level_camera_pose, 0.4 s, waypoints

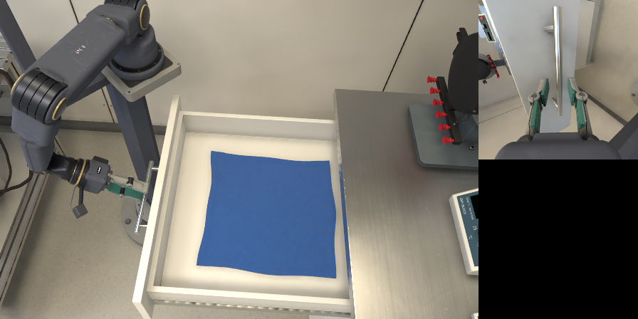R -227 910 510, 86 50 -5, -50 86 2, 34. Camera 1725, 2 83 55, 100 -2 0
R443728377586550495450586502034

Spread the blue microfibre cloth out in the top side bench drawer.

R441712374575565510438575478034
